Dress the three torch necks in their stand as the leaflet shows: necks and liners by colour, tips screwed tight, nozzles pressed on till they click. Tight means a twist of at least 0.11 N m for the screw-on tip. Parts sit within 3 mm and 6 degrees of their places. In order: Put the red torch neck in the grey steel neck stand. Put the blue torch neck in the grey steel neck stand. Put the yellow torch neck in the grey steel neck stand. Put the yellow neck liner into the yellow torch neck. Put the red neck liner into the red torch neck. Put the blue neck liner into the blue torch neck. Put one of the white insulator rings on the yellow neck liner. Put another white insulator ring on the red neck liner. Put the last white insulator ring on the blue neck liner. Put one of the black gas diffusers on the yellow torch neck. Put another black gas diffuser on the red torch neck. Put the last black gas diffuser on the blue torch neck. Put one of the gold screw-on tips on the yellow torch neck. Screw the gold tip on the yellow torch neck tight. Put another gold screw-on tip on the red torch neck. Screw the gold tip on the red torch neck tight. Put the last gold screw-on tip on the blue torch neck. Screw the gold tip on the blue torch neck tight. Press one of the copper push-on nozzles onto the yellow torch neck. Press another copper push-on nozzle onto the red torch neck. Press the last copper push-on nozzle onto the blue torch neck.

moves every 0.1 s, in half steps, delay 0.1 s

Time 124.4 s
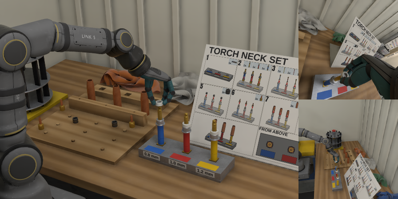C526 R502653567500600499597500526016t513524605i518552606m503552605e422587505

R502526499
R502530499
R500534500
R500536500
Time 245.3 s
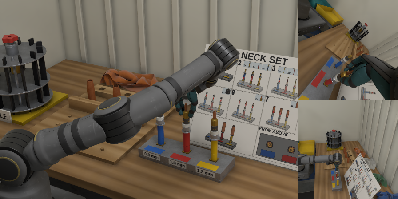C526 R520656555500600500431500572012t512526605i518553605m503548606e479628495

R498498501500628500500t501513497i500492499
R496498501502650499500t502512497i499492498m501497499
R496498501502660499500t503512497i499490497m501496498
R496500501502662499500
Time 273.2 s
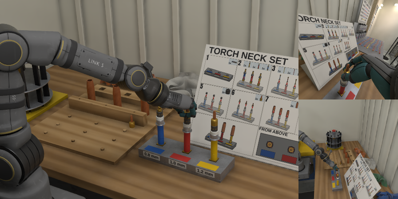C526 R519658555515584552596500471000t515534605i521553605m504533589e422587506

R499498502500564500500e471510568
R501498504499570498500
R499500504499572498500
R499502504499574498500
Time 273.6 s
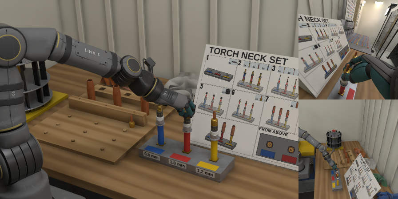C526 R520657555532584544581501441000t515534605i522553605m504534589e417589518

R499504504500574500500
R500502506500574500500
R500502506498572501500
R500502506498572501500
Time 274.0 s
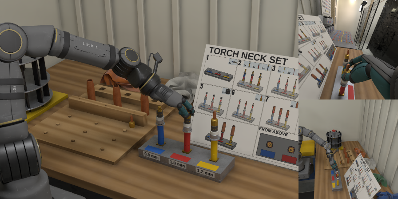C526 R520657556547583529552501415000t515534605i522553605m504533589e416595533

R500502506498572501500
R502502506500572500500
R502502506500572500500
R502502506500572500500
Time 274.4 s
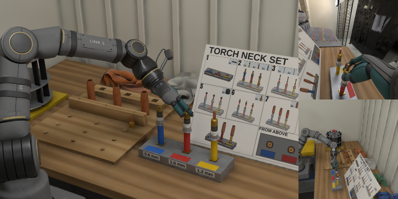C526 R520657556554584510517501401000t514535604i522553605m504534590e420604545

R504502505498574501500
R504502505498574501500m500496498
R505502503498574501500m500493496
R504502501501560502500m500491495
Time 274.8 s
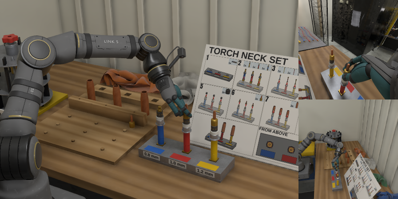C526 R520658556554584489479500402000t513535604i522553605m504534590e431614553

R504500499500540500500m500490493
R501500498m499490492
Rm499491492
hold
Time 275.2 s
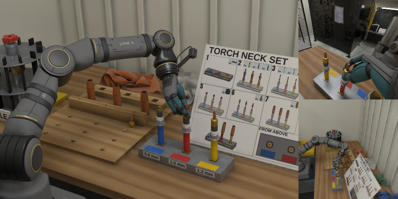C526 R520658556550584477458501409000t513536604i523553605m504528587e437619554

hold
hold
hold
hold
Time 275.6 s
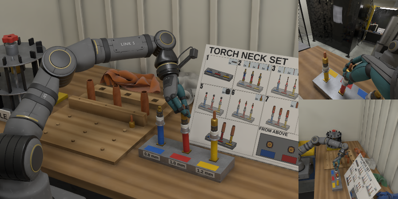C526 R521658556550584477458501409000t515540603i521550604m504523581e438619554

Rt499491501i501510499m501511508
Rt500482501i500509499
Rt501482501i499510499
Rt498479501i498509498m499512510
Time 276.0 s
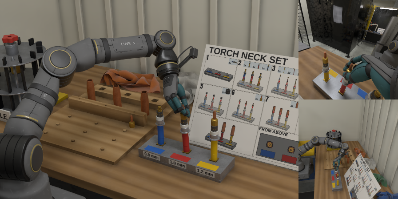C526 R520658556550584477458500409000t516534603i522556603m505525582e438619554

Rt496488501i499510497m498513511
R503500495500500500500t497496501i500510498m499514513
Ri503512500m500510509
Rt499499501i500503503m500498499
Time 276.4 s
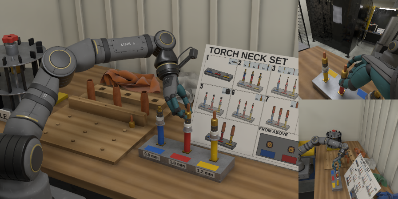C526 R520658556550584477457500410022t513519604i521568600m504539595e438619554

Rt499498500i499498503m501493494
Ri498496503m501491492
hold
hold
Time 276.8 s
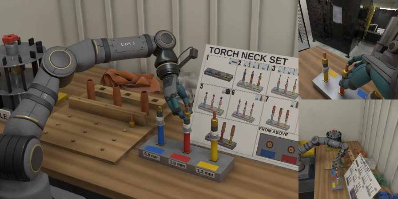C526 R521658556550584477457500409021t512518605i520569604m504533590e438619554

Ri500499500
R499498498500476500500
R498496494500436500500
R495496491500394500500
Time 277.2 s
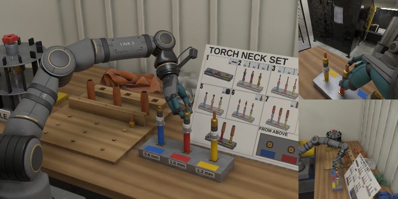C526 R521658556552584482466500406020t512517604i520568604m505531588e434616554

R495498489500366500500t500499500i499500500e374374404
R495500489498354501500t500498500i498500501
R497504490498348501500
R496510493499370502500m499501501
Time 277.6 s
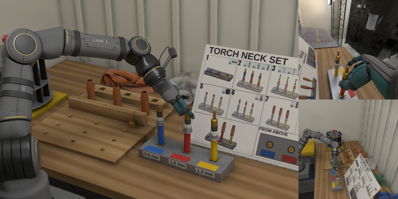C526 R521656555552583519535500406021t512516604i519568605m505531588e417598538

R495514497499412502500
hold
hold
Rt500499500
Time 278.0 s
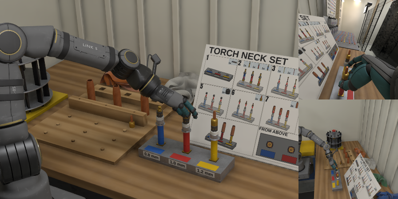C526 R520658556540584537568500426022t512516604i518568605m504532589e416591524

hold
hold
Rt501513500i499487500
Rt503523498i500487501
Rt503524497i500483498
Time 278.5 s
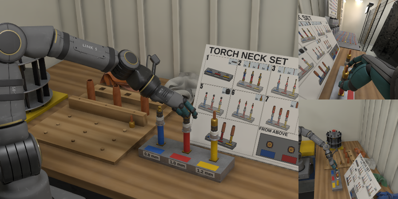C526 R520658555540584537568500427020t512517605i518566605m504532589e416591524

Ri500482495
Rt502518495i499481493m501499500
Rt503525490i498481492m501499499
Rt504531485i498481492m502499499
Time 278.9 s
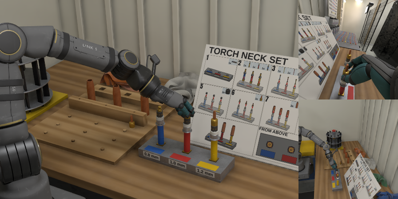C526 R520658556540584537568500427000t514532605i519554605m504532589e416591524

Rt504531484
Ri499479492
Rt503527485i497477491m500499499
hold
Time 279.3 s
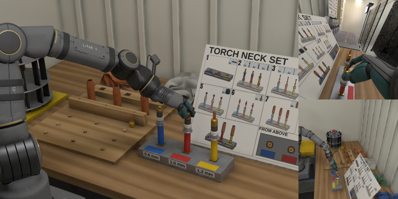C526 R520658556540584537568500427000t515536604i521557606m505532589e416591524

Rm499499500
Ri498477490m499498500
Rt500523487i498476490m499498501
Rm499497502
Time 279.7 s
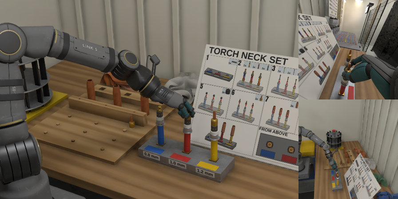C526 R520658556540584537568500427000t517539603i520556606m505532588e416591524

R502498499500504500500i495479491m498497501
R501496502500522500500t498523487i497477490
R501496502500544500500
R499496504500562500500
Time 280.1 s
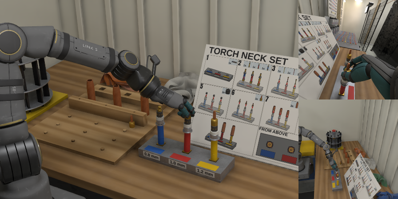C526 R520658556542584536565500424000t518538603i521555605m503528588e416592527

R499498504501572502500
R499500504501574502500
R499500504499576502500
R499502504498576501500
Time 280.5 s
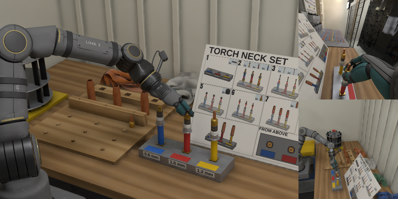C526 R520657556552583519534501406000t514539603i520554605m502526585e417599540

R502502506498576501500m502508504
R502504506498576501500m502511504
R501504504500576500500m502511504
R501504502500576500500t501519489m500512508
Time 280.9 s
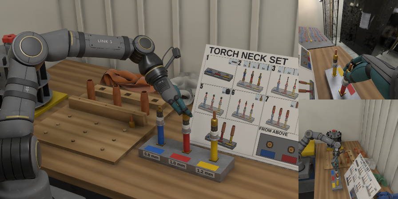C526 R521657556555584497495500400000t514542602i520553605m504528582e426610550

R501504502501572502500m498513513
R500506500501554502500t500516491i497481492m497513513
hold
hold
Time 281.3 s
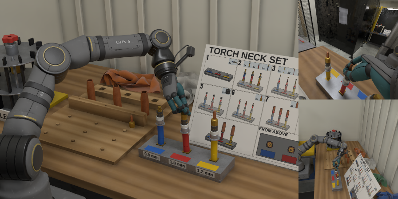C526 R521657557550584479461500408000t516544601i522548603m506530584e437618554

Rm498501505
Rm498501506
hold
Rm499502506
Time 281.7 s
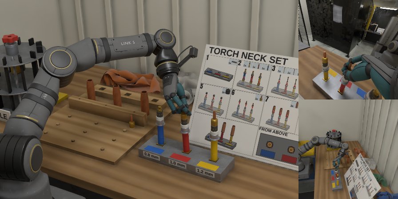C526 R520658557549584478457501410000t518543602i525547603m504530588e438619554

Ri492487494m500504505
Rt496517490m500505505
hold
Rt499496501i498498498m500502498
Rt498478503i503509499m500503497
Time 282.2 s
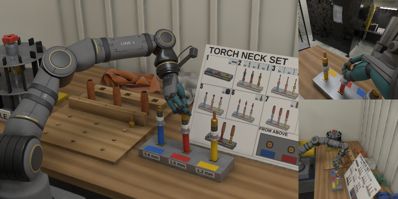C526 R520658557549584478458501409000t519542602i525548603m504530589e438619554

Ri498510499m501504497
Rt498478502i498510499m500505500
Rt498484500i497511499m500506505
Rt498493500i496513499m499506509
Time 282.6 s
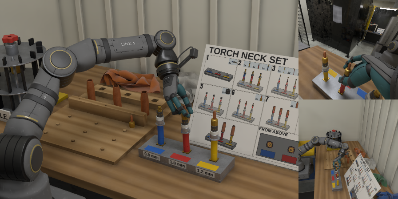C526 R520658556549584477457500410015t516518605i524560602m505532584e438619554

Rt499498500i495516500m499504508
Ri498511501m499499504
Ri502501502m500496498
Ri503495502m500496497
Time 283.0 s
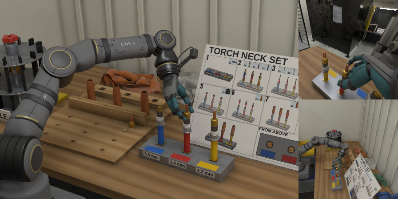C526 R520658556549584477457500410026t515516605i521574602m504535592e438619554

Rm500497496
hold
hold
R499498496500460500500
R498498494500422500500
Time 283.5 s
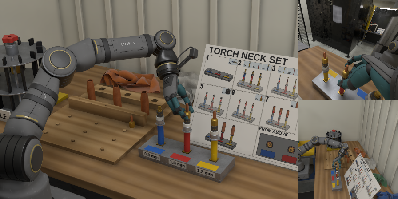C526 R520658556549584477458500409021t515516605i523568604m504532588e438619554

R495496491499386498500
R495498489499370498500t499500500i499500500
R497502488498364501500t499499500i497500501e409380374
R497504490498362501500i496499501e445390347
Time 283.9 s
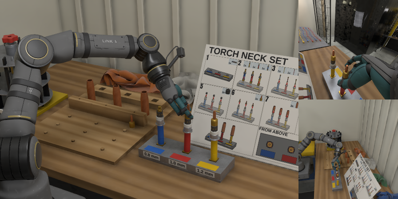C526 R521657556555583506511500401021t515516605i523568604m504532588e419602543

R498506492499362502500t499498500e483402328
R498508494499368502500i498499501
R498514499501402502500
R498516501501440502500i499500500
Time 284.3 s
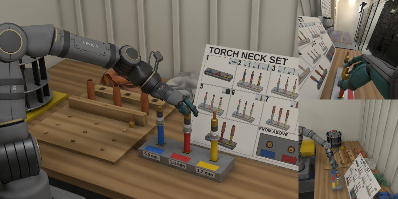C526 R520656555538584540573499431023t514515605i519568605m504532588e417589518

hold
hold
hold
hold
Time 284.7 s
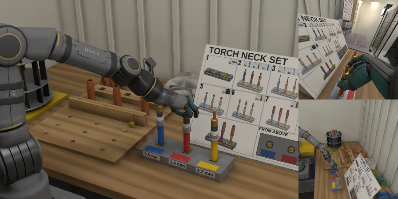C526 R520658555530584546584500446023t514514605i518568605m504532588e419588514

Rt501507500i499493500
Rt502522499i500491502
Rt502524497i500484498
Rt502520497i500483497
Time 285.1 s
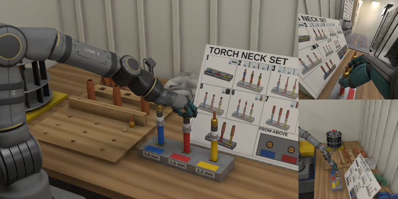C526 R520658555530584546584500446008t515526605i518561606m504532588e419588514

Rt501515495i499481494
Rt501520492i499481493m501500501
Rt502527487i499481492m501500502
Rt502531484i498481492m501501503
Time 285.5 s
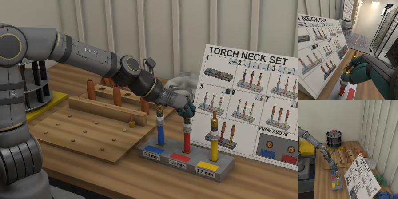C526 R520658555530584546584500445000t516534604i520554605m505531588e419588514

Rt501530483m500501503
Rt501529484i496481492
Ri497479491m499500501
hold
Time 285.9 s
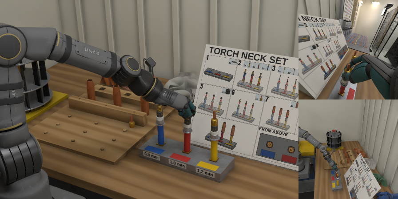C526 R520658556530584546584500446000t516537604i518556605m505532590e419587514

hold
Rm500498497
R500498500500512500500m499498496
R500498500500534500500m499497496
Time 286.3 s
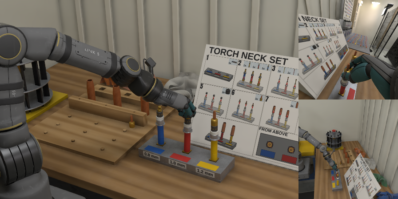C526 R520658556530583546584500445000t516536604i517557605m505532588e419588514

R499496502498554501500m499496496
R499496502498568501500m499495497
R499498504498574501500m500494497
R497500505498576501500
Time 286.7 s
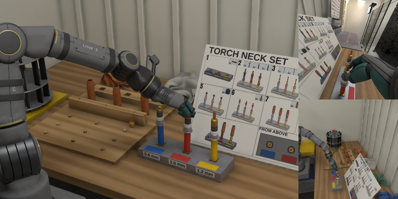C526 R520657556543583535564500423000t515536604i516557605m504530586e416591526

R497502505501576502500m501502504
R497502505499576502500t504528484m500506506
R499502504501576502500m499510508
R502502506499576502500t502526485m498512509
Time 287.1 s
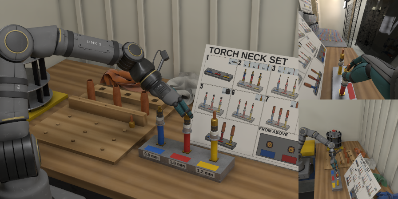C526 R520657556553583516529500404000t515538603i517558606m505530587e417599540

R502502506500576500500m498513510
R503504503498576501500t502523487i500475490m498512510
R503506503500564500500
R502506501501544502500
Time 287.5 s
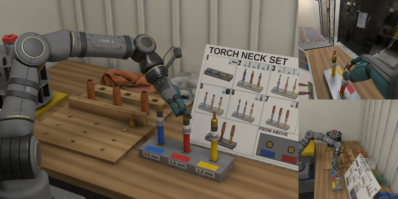C526 R520657556555583497495500400000t516540603i521559606m505534589e423607548

hold
hold
hold
hold
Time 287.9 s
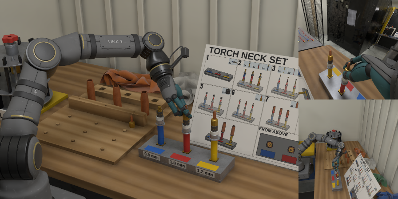C526 R520657556553584490480501402000t516541602i524558606m504536591e429612552

hold
Rt499490501i501504500m500492494
Rt499482501i501506500m500489492
Rt499481501i501507500m500489492
Rt498478500i501505500
Rt498489501i500499500m500502502
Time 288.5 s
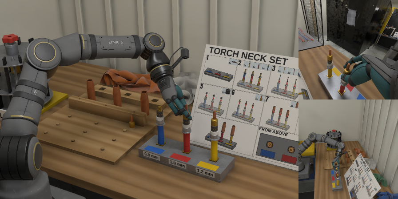C526 R520658556553584490480500402007t515526603i524564606m504525584e429612552

Rt499498501i499496500m500506504
Rt500505501m500506505
Rm500504503
Ri500499500
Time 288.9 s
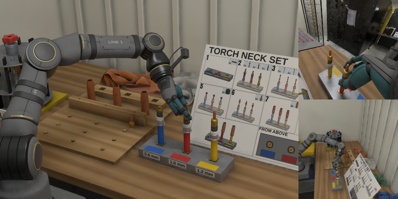C526 R520658556553584490480500402012t514520604i524561606m504530587e429612552

hold
hold
R501498496499460498500
R500496492499420498500e430424436
R497496490500386500500e415394397
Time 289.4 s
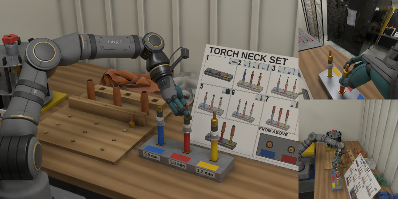C526 R521658556555584494488500401011t514523605i524560606m504531588e425608549

R497500488498370501500i499500500e433390365
R499504490498364501500
R500506492498366501500
R499510496501382502500t499498500i499501500
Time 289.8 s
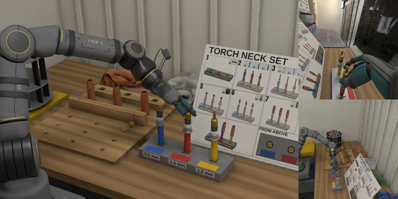C526 R521656555550583523543499410010t514523605i523560606m504531588e417595534

R498512499501400504500t499497500i497501500e529460372
R500512500501414504500t499497500e529478403
R502508499501430502500t499497500i497501500
R504504499499454498500
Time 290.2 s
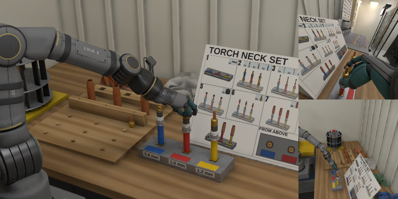C526 R519657555525584548588501453014t514520605i520561606m504531588e420587510

R505502496499476498500
hold
hold
hold
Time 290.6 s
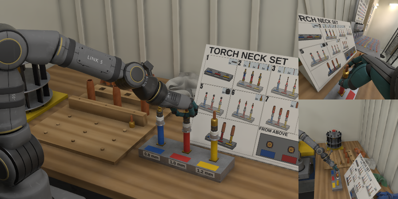C526 R519658555518584551594500467015t513519605i519562606m504531588e421587507

hold
hold
Rt501511500i499490499
Rt502522497i499482496
Ri499482495
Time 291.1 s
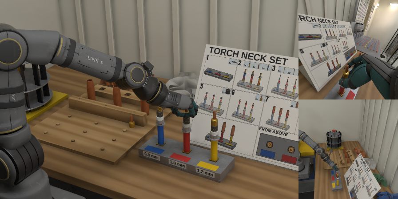C526 R520658555518584551594500467003t514527605i518554605m504531588e421587507

Rt502515497i499483494
Rt503523492i498481492
Rt503530487
Rt503534484m500501500
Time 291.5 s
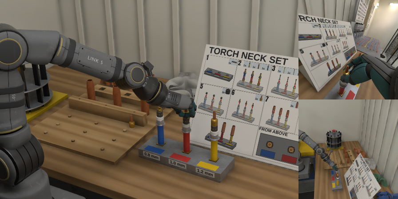C526 R519658555518584551594500467000t515530605i520551605m504531588e421587507

Rt503532484
Ri497481491
Rt502529484m501497499
hold
